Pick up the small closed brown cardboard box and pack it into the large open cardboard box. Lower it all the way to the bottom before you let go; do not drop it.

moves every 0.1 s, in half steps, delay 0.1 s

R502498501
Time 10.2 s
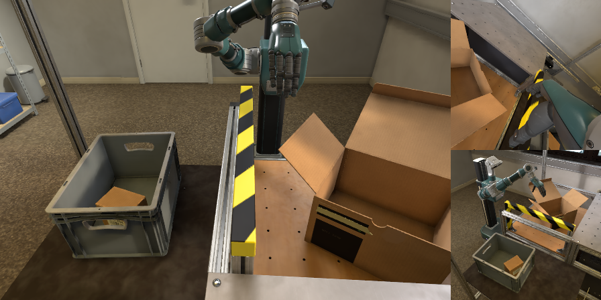C535 R536566415500600500492500400096t515488623i521606624m504606625r487607622l472604602e483553492

Rt500498499i500502499
Rt500492497i500509496m500505498r500503499
R503500504t498485492i500516491m500514492r500510495l499505497
Rt498481487i500522485m500519487r500513491l499511492
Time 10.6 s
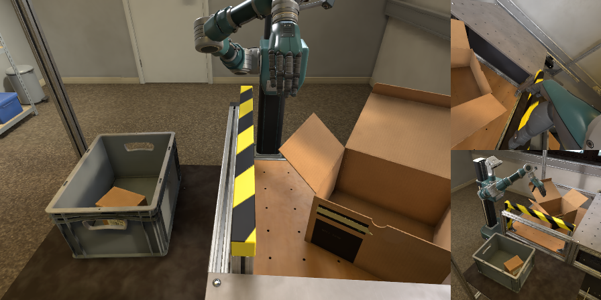C535 R536565415501600500492500400096t515483621i521608623m504609624r487608621l472604602e484553492

Rt502483486i500515488m500518486r500520485l498518484
Ri500511489l499513487
Rt500496495i500505494m500506495r500510492
Rl499504495
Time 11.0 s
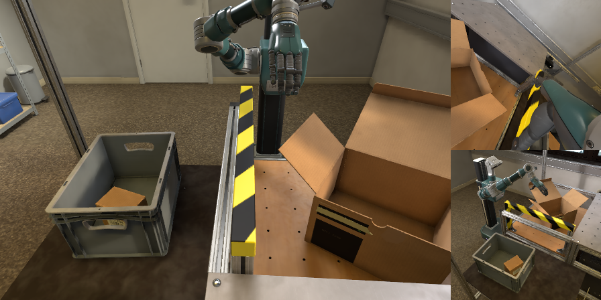C535 R536566415501600500492500400096t516464607i521628609m504629609r487629606l470621589e484553492

Rt499500500i500499501m500499501r500499501l500502498
R493502501t500505506i500493506m500493506r500493506l501494505
R480508498501502503500t501511510i500489510m500488510r500488510l502490510
R463516496501504503500t500511509i500488509m500488509r500487509
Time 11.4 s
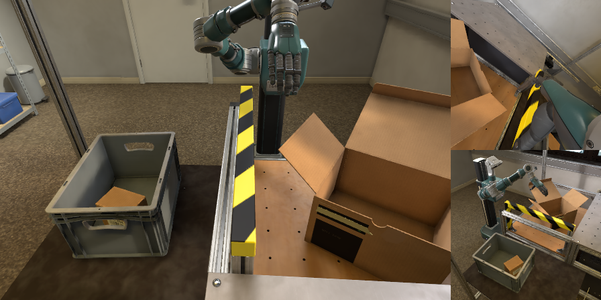C535 R535566415500600500492500400096t515467610i521625611m504626612r487626609l471618591e483553492

R451522494503504504500t500510506i500491506r500494504l500497503
R433528493502506505500t500506503i500493504m500494503r500495504l500498502
R419534490502508505500t500504502m500497502
R410540489503510506500i500498501m500499501r500497502
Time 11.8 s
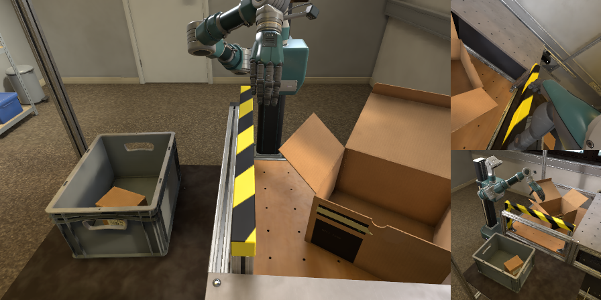C535 R523571414497600501488501401096t515478618i521614619m504615620r487616616l472612597e477556494

R407544487503510506500t500510503i500490504m500494502
R408546488501510507500t500498499i500500501m500499501
R407548490502510505500t500503501i500499501m500499501
R406546492502510505500t500513503i500495501m500497501
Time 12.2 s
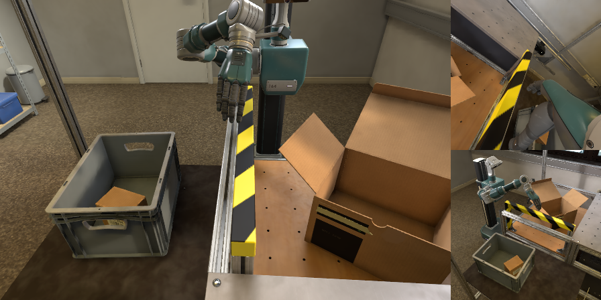C535 R503581411493600503481502402096t515483619i521610622m504612622r487614618l472611598e467562497

R407548490502510505500t500499500i500502499m500501500
R407550490502510505500i500504498m500502499
R407550490500510504500
R408550493500508504500
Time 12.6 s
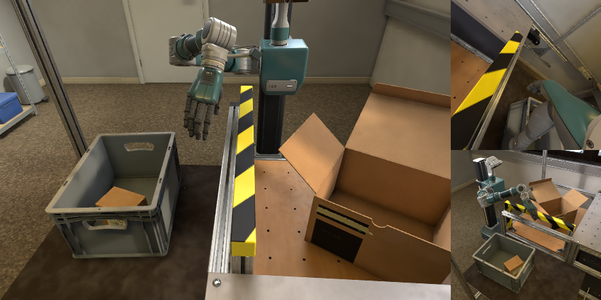C535 R482591409490599506474503404096t515483620i521612621m504613622r487614618l472611598e459568500

R410552494500508504500
R410554494500508504500
R411554492501508503500
R410554494501506503500
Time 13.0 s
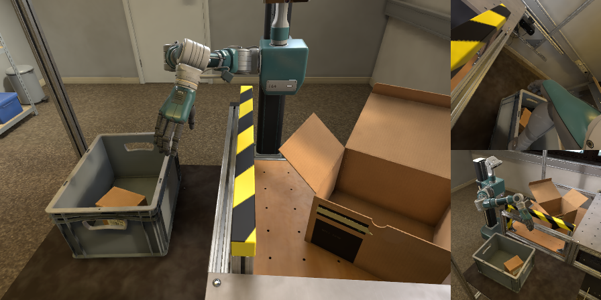C535 R463603407488599506468502405096t515481619i521613620m504614621r487614618l472611598e453574504

R410556494501506503500
R412556495500506504500
R412558495500506504500
R413560496501504503500
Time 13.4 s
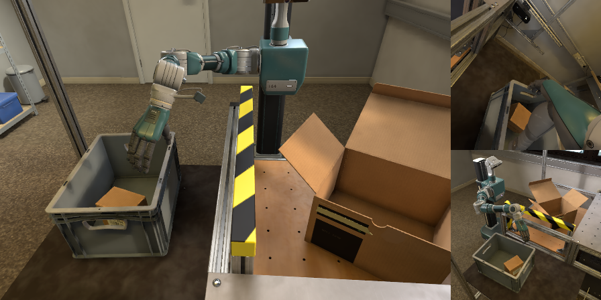C535 R444615406487599508464503407096t515481619i521613620m504614621r487614618l472611598e449580506

R415562497501504503500
R420564497501504503500
R424568497
R433568497501502503500
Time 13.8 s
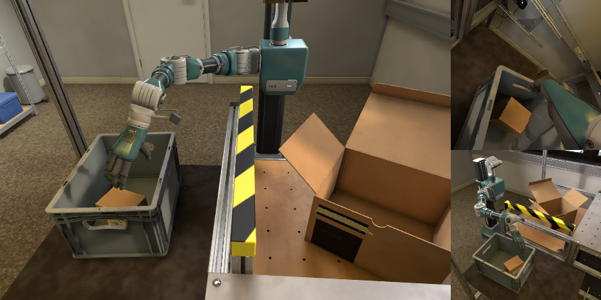C535 R426628405486598510461504408096t515481619i521613620m504614621r487614618l472611598e448586506

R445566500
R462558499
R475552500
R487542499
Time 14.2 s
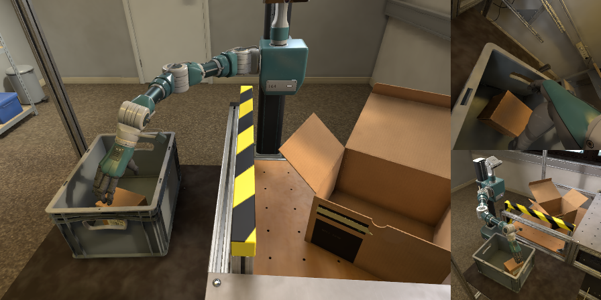C535 R415642404485598510461504408096t515481619i521613620m504614621r487614618l472611598e450593503

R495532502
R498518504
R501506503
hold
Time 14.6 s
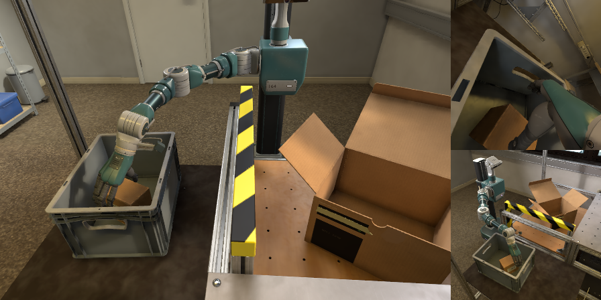C535 R413648404485598510461504408096t515481619i521613620m504614621r487614618l472611598e450596502

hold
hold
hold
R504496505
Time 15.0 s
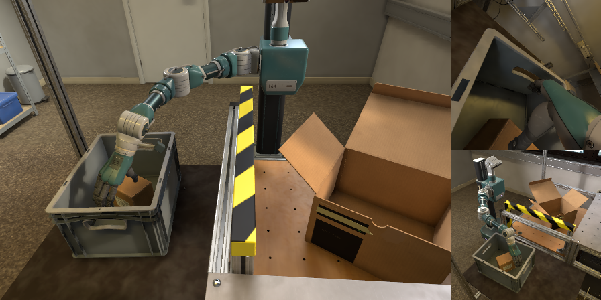C535 R413648404485598510461503408096t515481619i521613620m504614621r487614618l472611598e450596502

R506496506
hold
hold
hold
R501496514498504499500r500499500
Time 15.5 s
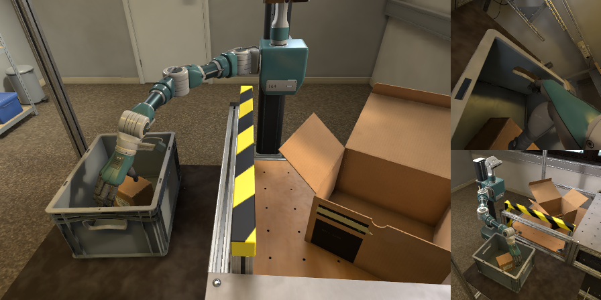C535 R414648405485598510461503408096t515481619i521613620m504614621r487614618l472611598e450596503

R498496529496508495500
R494496547493510492500
R492496560492514489500
R490494577490518485500e450492582
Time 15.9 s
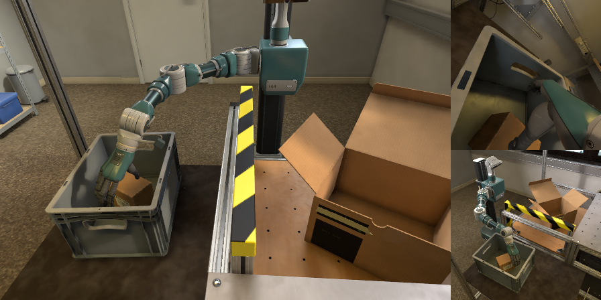C535 R413648410488599508457502410096t515481619i521613620m504614621r488613618l472611598e444596509

R491498582488518484500
R493518567489514487500
R496540541493510492500
R499550518
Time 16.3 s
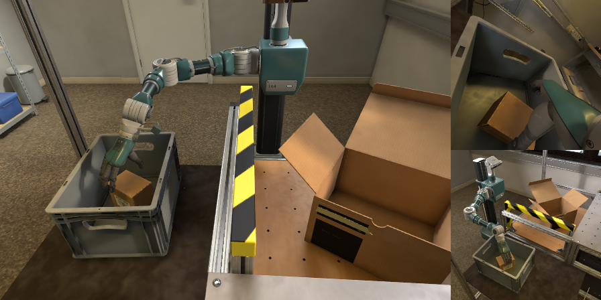C535 R411648424498600501446499416096t515481619i521613620m504614621r488613618l472611598e435595527

R502546508
R503536504
R501526503
hold
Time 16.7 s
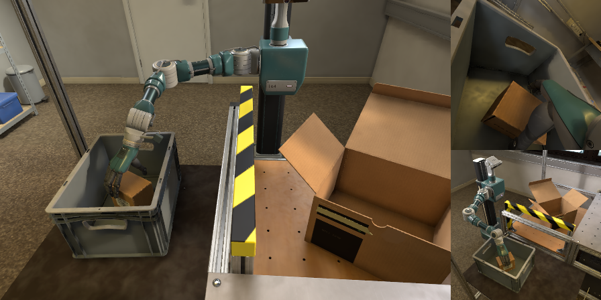C535 R411658426499600500445500417096t515481619i521613620m504614621r488613618l472611598e434598529

R502502501
hold
hold
Rt500505503i500496503m500495503r500497503l500491506
hold
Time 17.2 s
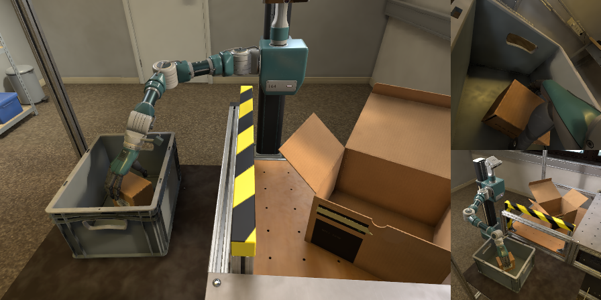C535 R411660426499600500445500417096t515481619i521613620m504614621r488613618l472611598e434598529

Rt500506503i500493503m500495503r500496503
Rt500507503i500492503m500495502r500493502l500497502
Rm500495501r500493501l500497501
Rm500495500r500494500l500497502
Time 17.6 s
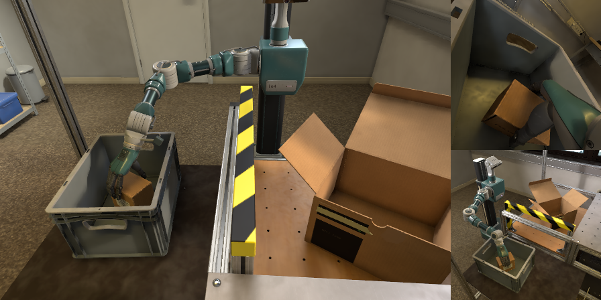C535 R411660426499600500445500417096t515488623i521605624m504607625r488607621l472602604e434598529

Rt500502501i500497501m500495500r500495500l500501500
Rt500498499m500494500r500495500l500503499
Rt500497499m500494500r500494500l500501500
Rm500494500r500495500l500496502
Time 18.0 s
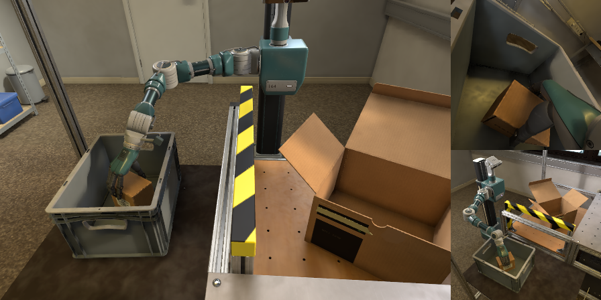C535 R411660426499600500445500417096t515487623i521603625m504600625r488599621l472602604e434598529

Ri500499500m500494500r500495500l500496502
Rm500494500r500494500l500496502
Rm500494500r500494500l500495502
Rt500511503i500495501m500498500r500499500l500498501
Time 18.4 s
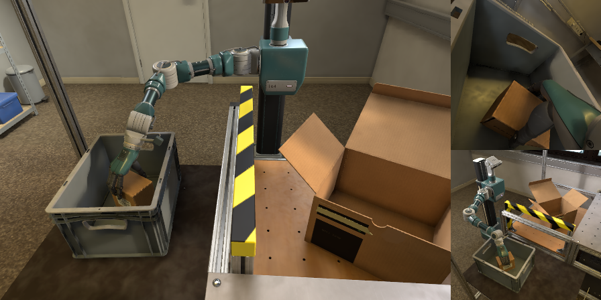C535 R411660426499600500445500417096t515486622i521602625m504593625r488593621l472596607e434598529

Rt500525505i500488503m500497500
Rt500537504i500482503m500493500r500499500
Rt500531503m500490500r500494501l501499501
R502500501500500500500t500530502i499481500m500485499r500492501l501496501
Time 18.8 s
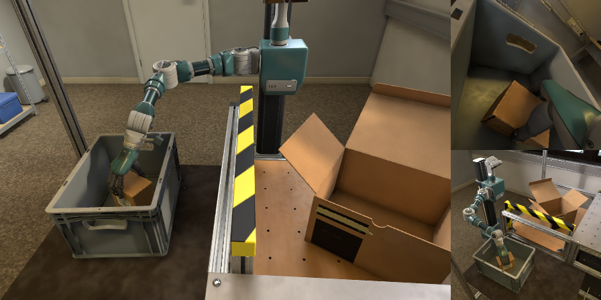C535 R411660426499600500445500417085t515496625i521597627m504594625r488594621l472595607e434598529

R502498501
R502490501i500485501l500497501e501490498
R502478501t499530502m501486499l500499501e501478498
R502462501e501466498
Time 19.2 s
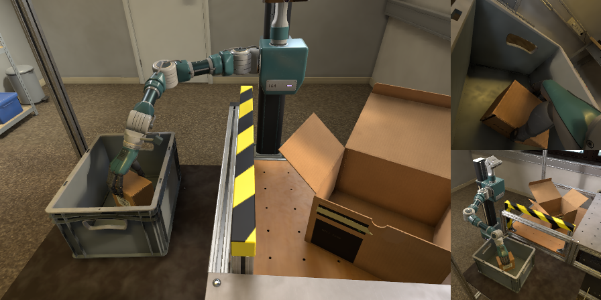C535 R411659426500600500445500417083t517495625i520594626m503593625r487592622l472592608e434598529

R501452503t497530502r501494500e501460498
R501442503t496530502i500486501l500497501e500454500
R504444502l500499500e501454498
R502446501e502454496
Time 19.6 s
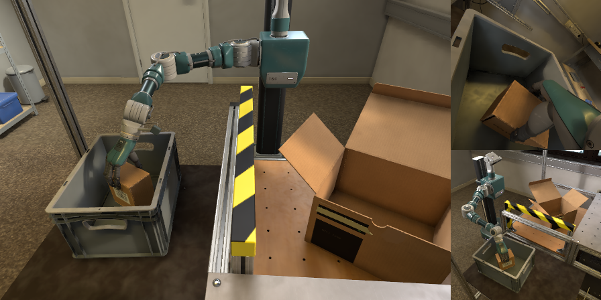C535 R411649426500600500445500417084t516495625i521593626m504593625r488592622l472592608e434589529

R502452501e502454496
R502450501e502454496
R504452502e502454496
R504450502e501454498
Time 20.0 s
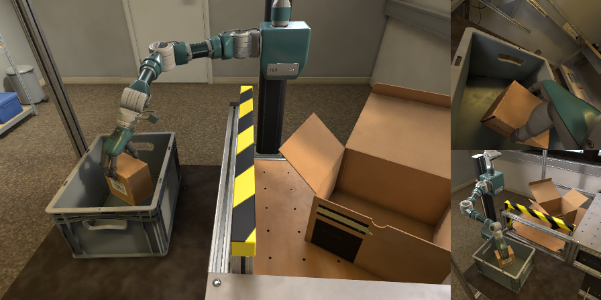C535 R411638426500600500445500417084t515495625i521593626m504593625r488592622l472593608e434579529

R501452503e501456498
R501450503e502456496
R501452503e502456496
R502452501e502454496
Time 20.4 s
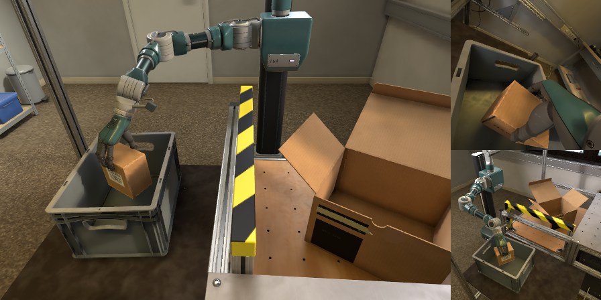C535 R411629426500600500445500417084t515495625i521593626m504593625r488592622l472593608e434570529

R502452501e502454496
R504454502e502454496
R504462502t498529503l500498501e502456496
R502474501e503468495
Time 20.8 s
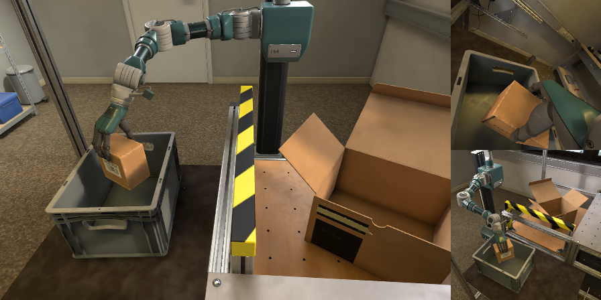C535 R411619426500600500445500417084t515494625i521593626m504593625r488592622l472593608e434560529

R502486501
hold
hold
hold
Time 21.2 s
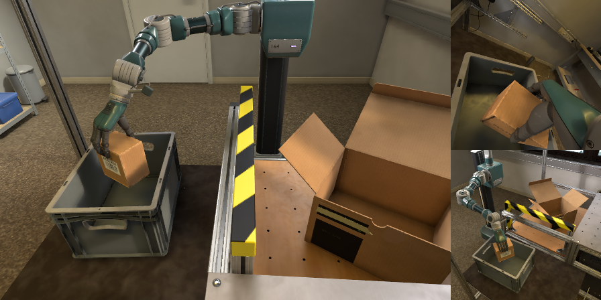C535 R411618426500600500445500417085t515493624i521593626m504593625r488592622l472593608e434555529

hold
R504482502
R508466502500498500500
R517446498500492500500
R528434495500486500500
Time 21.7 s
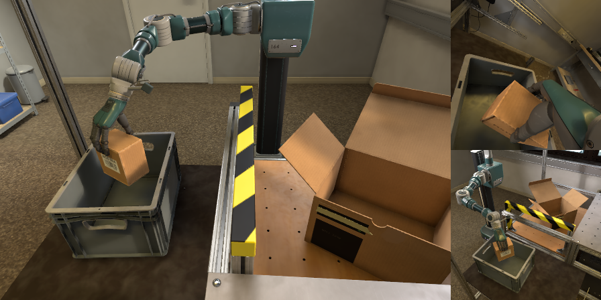C535 R411614426500600500445500416085t515493624i521593626m504593625r488592622l472592608e434555529

R542422491499480502500
R556416490499476502500
R568414485497472501500
R576416483498470499500
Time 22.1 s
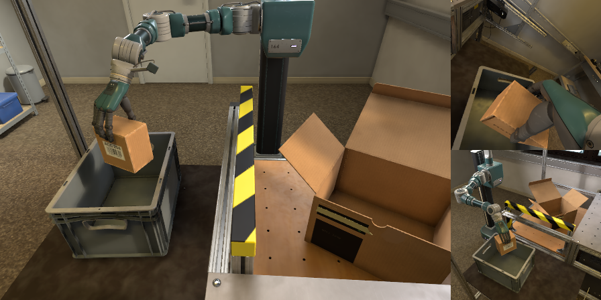C535 R419600424499600499456499410085t515493624i521593626m504593625r488592622l472592608e434551530

R581422481500470500500
R586426481500470500500
R587430479501472498500
R589434480501474498500t497530503m501487499l499498501e519474465
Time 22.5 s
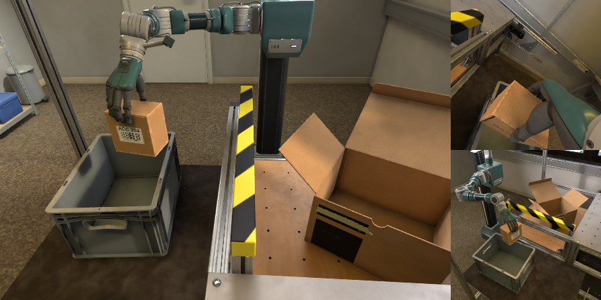C535 R435584420499600499477498403085t515493624i521593626m504593625r488592622l472592608e435548526

R591438480501476498500e522472464
R594440479501478498500e525474463
R597444478501480498500
R598450479502482496500
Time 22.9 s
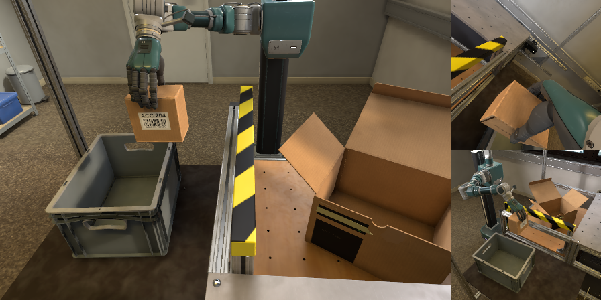C535 R454571415500600499494499400085t514493624i521593626m504593625r488592622l471592608e440542519

R601454478502484496500
R601456478501484498500
R605462480501486498500
R605466480502488496500t498529503l501498501
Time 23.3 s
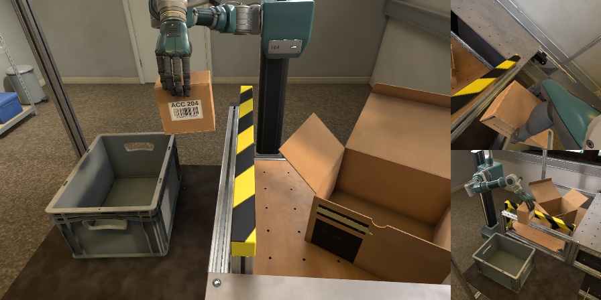C535 R474561410502600501507500400085t514493624i521593626m504593625r488592622l471592608e447537509

R606472481504488497500
R608476482503490499500
R612482484501490498500e555476458
R611488486501490498500e557480458
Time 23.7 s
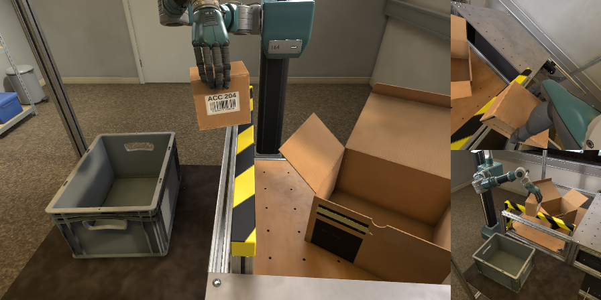C535 R496556405504600503515503401085t514493624i521593626m504593625r488592622l472592608e457533499

R610496487501492498500
R611502488501492498500
R612508491500492500500
R611514493500494500500
